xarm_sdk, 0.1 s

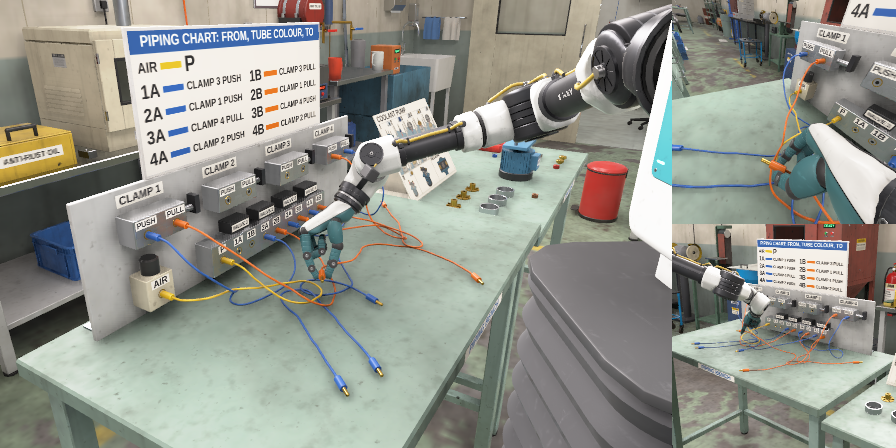R 393 -436 73, -3 47 -88, 100 7 0, 0, tips 16 36 124, 17 58 126, 7 45 63, -10 43 56, -22 42 51. Base. Camera 394 428 528, -3 -92 -38, -100 3 1
arm.set_servo_cartesian([393.4, -435.9, 73.5, 179.8, -28.4, 94.3])
arm.set_gripper_position(4)
arm.move_thumb(16.3, 36.0, 124.2)
arm.move_index(17.4, 57.6, 125.6)
arm.move_middle(6.5, 45.3, 62.9)
arm.move_ring(-10.2, 43.0, 56.1)
arm.move_little(-22.0, 41.7, 50.6)
base.move(0.0, 0.0, 0.0)

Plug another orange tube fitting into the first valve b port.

arm.set_servo_cartesian([403.8, -445.6, 76.1, 179.8, -28.1, 85.6])
arm.set_gripper_position(0)
arm.move_thumb(18.9, 49.2, 120.4)
arm.move_index(18.5, 44.9, 121.1)
arm.move_middle(6.5, 45.3, 62.8)
arm.move_ring(-10.4, 43.2, 56.1)
arm.move_little(-21.7, 41.7, 50.5)
base.move(-0.1, 0.0, 0.0)
